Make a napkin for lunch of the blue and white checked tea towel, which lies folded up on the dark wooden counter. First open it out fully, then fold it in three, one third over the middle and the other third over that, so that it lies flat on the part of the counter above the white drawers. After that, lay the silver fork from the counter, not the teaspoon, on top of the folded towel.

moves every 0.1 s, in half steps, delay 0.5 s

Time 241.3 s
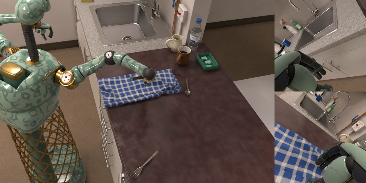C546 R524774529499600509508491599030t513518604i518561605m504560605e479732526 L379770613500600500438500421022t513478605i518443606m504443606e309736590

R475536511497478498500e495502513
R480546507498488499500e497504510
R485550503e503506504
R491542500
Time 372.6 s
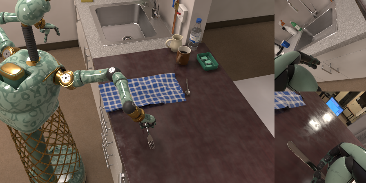C546 R527784464500600500597500523000t514529591i516545592m506537554e484738505 L385770613500600500438500421080t513511603i518411604m503411605e314733593

R493496553500464500500
R489498549500464500500
R485498544502464501500
R483498543502464501500
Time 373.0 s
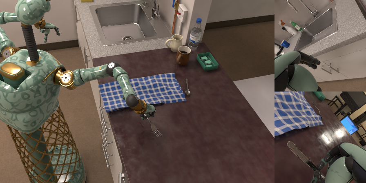C546 R528783478500600500587500549000t514529591i516545592m506537554e483735511 L385770614500600500438500421080t513511603i518411604m503411605e314733593

R481500542500464500500
R481500542501464498500
R481498542502464501500e491484511
R480500539502466501500e487476507
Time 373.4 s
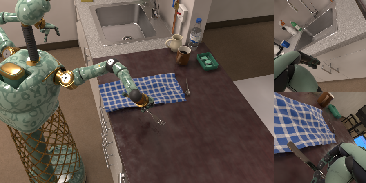C546 R526782490500600500570500571000t514529591i516545592m506537554e482734515 L385770614500600500438500421080t513511603i518411604m503411605e314733593

R480500539500466500500e489482508
R481498542500464500500e490490513
R481498542500464500500e493490512
R482500540500464500500e492488509
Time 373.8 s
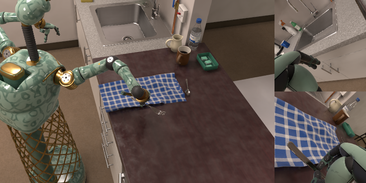C546 R523782500500600500548500588000t514529591i516545592m506537554e481732518 L385770614500600500438500421080t513511603i518411604m503411605e314733593

R482502540500464500500
R481504542502464501500
R478508543502464501500e494500515
R479512541500466500500e493496512
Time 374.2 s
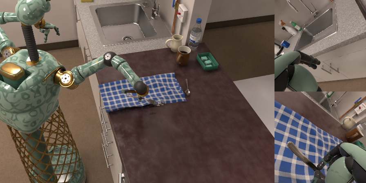C546 R519782509500600500522500598000t514529591i516545592m506537554e478729521 L385770614500600500438500421080t513511603i518411604m503411605e314733593

R480514539501466498500e496502516
R484516532501472498500e500508516
R486516524500480500500
R490518513500488500500
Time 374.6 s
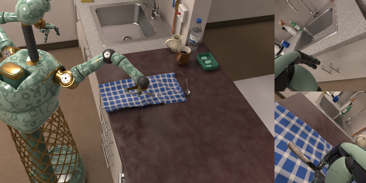C546 R515784519500600500494500600000t514529591i516545592m506537554e477728524 L385770614500600500438500421080t513511603i518411604m503411605e314733593

R494522503
R496524500
R498522499
R498514499
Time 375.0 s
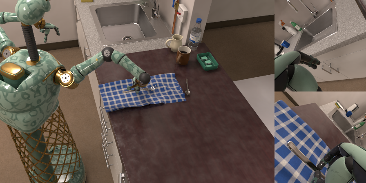C546 R512787526500600500473500596000t514529591i516545592m506537554e476728527 L385770614500600500438500421080t513511603i518411604m503411605e314733593

hold
hold
hold
hold
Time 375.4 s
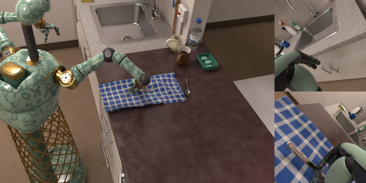C546 R512793527500600500471500596000t514529591i516545592m506537554e477731528 L385770613500600500438500421080t513511603i518411604m503411605e314733593

R497500498t501504498i501496498m500500499
Rt500501499i500499499m500500499
Rt500499500i500501500m500500501
Rt500498500i500502500m500500501
Rt500496500i499504500
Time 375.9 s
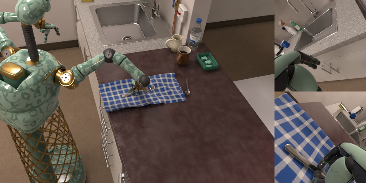C546 R512793527500600500471500596000t514529591i516545592m506537554e477731528 L385770614500600500438500421080t513511603i518411604m503411605e314733593

Rt500493500i499509500m500500502
Ri499510500m500499504
Rm500500505
Rm500500505
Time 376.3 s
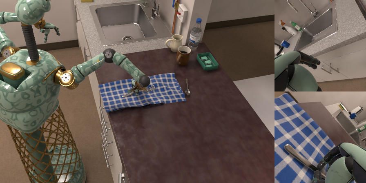C546 R512793527500600500471500596000t514529591i516546592m506537554e477731528 L385770613500600500438500421080t513511603i518411604m503411605e314733593

Rm500500504
R497496501m500500503
R497480498
R497460496t500496500i499504500
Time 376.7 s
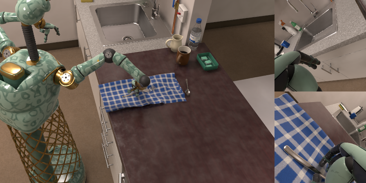C546 R512793527500600500471500596011t514522591i515556592m506537557e477731528 L385770614500600500438500421080t513511603i518411604m503411605e314733593

R497444489500508500500t499489500i498512499
R497438480500516500500t499485506i498520508
R496442466502524501500t499483511i499522513e485462473
R496448450502530501500t499479512i500519511e486462464
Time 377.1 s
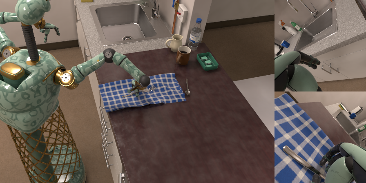C546 R512792527500600500471500596012t514522591i514557592m506537562e477730528 L385770614500600500438500421080t513511603i518411604m503411605e314733593

R495464435500532500500t501483507e491476467
R493480430500534500500t500488502i501505500
R494486428500534500500
R494486428498534499500
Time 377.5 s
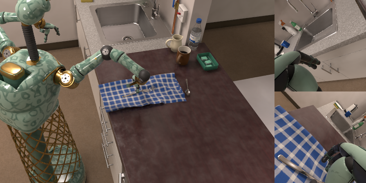C546 R512779523500600500482500598036t513508597i512577600m506537562e474723525 L385770614500600500438500421080t513511603i518411604m503411605e314733593

R494486428497534501500
R493484430499534502500
R493484427500534500500
R493486427498534499500
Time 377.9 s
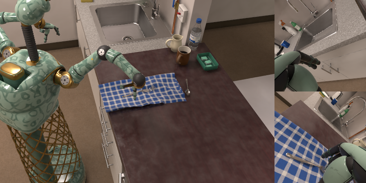C546 R511773508500600501508499600060t513490603i513588604m506537562e472719517 L385770613500600500438500421080t513511603i518411604m503411605e314733593

R494486428498534499500
R494486428498534499500
R495486431498532499500
R495486435498530499500
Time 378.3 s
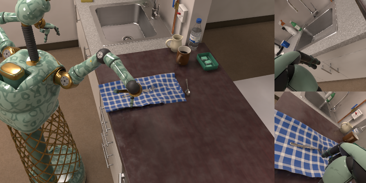C546 R510770492500600501534499594060t513490603i513589604m506537562e472718509 L385770614500600500438500421080t513511603i518411604m503411605e314733593

R494488449500526500500
R495492463500518500500
R497496480498510499500
R497498494
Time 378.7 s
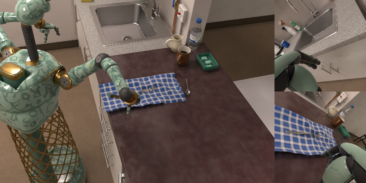C546 R510767476500600500557499582060t513490603i513589604m506537562e472718500 L385770613500600500438500421080t513511603i518411604m503411605e314733593

hold
hold
hold
hold
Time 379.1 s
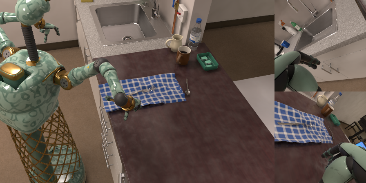C546 R509765467500600501569499573060t513490603i513589604m506537562e472719495 L385770613500600500438500421080t513511603i518411604m503411605e314733593

hold
hold
hold
hold
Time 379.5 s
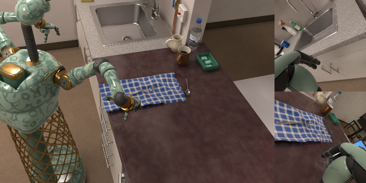C546 R509765467500600500569500573060t513490603i513589604m506537562e472719495 L385770614500600500438500421080t513511603i518411604m503411605e314733593

hold
hold
hold
hold
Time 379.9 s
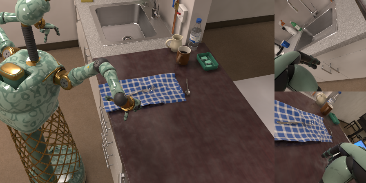C546 R509765467500600500569500573060t513490603i513589604m506537562e472719495 L385770613500600500438500421080t513511603i518411604m503411605e314733593

hold
hold
hold
hold
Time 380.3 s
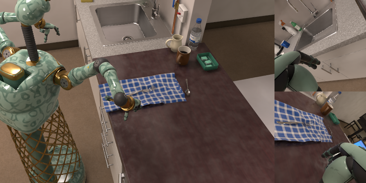C546 R509765467500600500569500573060t513490603i513589604m506537562e472719495 L385770613500600500438500421080t513511603i518411604m503411605e314733593

done
